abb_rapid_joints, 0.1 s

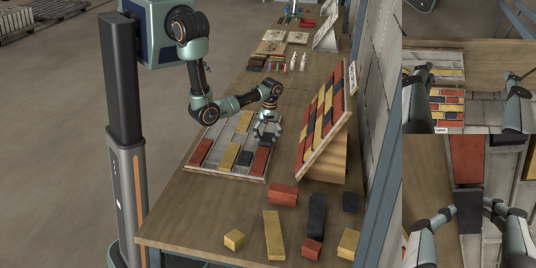R joints 4 -1 97 -1 -101 -134, 441 -233 908, 0 0 -100, -70 72 0, 43, tips 0 -30 145, 12 30 146, -12 30 146. L joints -16 46 123 58 -69 -116, 422 271 1033, 35 -40 -85, 74 67 0, 126, tips 0 75 145, 12 -74 147, -12 -74 147. Torso joints 880. Base. Camera -595 -1464 1791, 44 76 -48, 87 -50 0
T_ROB_R: MoveAbsJ [4.4,-0.8,96.6,-0.8,-101.2,-134.1], vmax, fine, tool0;
T_ROB_R: g_MoveTo 43.1;
T_ROB_R: Set_thumb [0.0,-30.4,144.6];
T_ROB_R: Set_index [11.5,29.9,146.3];
T_ROB_R: Set_middle [-11.5,29.6,146.3];
T_ROB_L: MoveAbsJ [-15.5,46.4,123.3,58.4,-68.8,-115.8], vmax, fine, tool0;
T_ROB_L: g_MoveTo 126.1;
T_ROB_L: Set_thumb [0.0,75.1,145.4];
T_ROB_L: Set_index [11.5,-74.1,146.5];
T_ROB_L: Set_middle [-11.5,-74.1,146.5];
Set_torso [880.4];
Set_base [0.0,0.0,0.0];

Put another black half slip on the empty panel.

T_ROB_R: MoveAbsJ [4.3,-0.8,96.3,-0.8,-100.6,-134.1], vmax, fine, tool0;
T_ROB_R: g_MoveTo 28.5;
T_ROB_R: Set_thumb [0.0,-3.3,135.5];
T_ROB_R: Set_index [11.5,6.7,140.1];
T_ROB_R: Set_middle [-11.5,7.3,140.0];
T_ROB_L: MoveAbsJ [-15.6,46.5,123.3,58.5,-68.8,-115.8], vmax, fine, tool0;
Set_base [0.0,0.2,0.0];
